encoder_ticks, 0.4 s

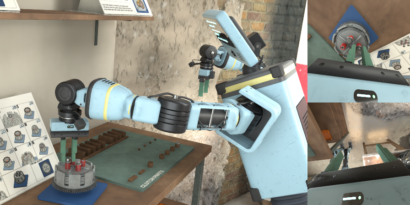R joints 136 70 -89 115 -75 105 -139, 417 -359 191, 0 0 -100, 11 -99 0, 100. L joints 138 70 -110 62 -84 94 126, 493 633 125, 0 0 -100, 70 71 0, 19. Torso joints 411. Base. Camera -226 1566 602, 42 -88 -24, -89 -45 9
3596,2846,1038,3357,1196,3242,462,100,3622,2844,795,2751,1096,3121,3486,19,411,0,0,2048

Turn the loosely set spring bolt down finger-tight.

3596,2846,1038,3356,1196,3242,462,100,3619,2844,800,2753,1093,3122,3623,19,411,0,0,2048
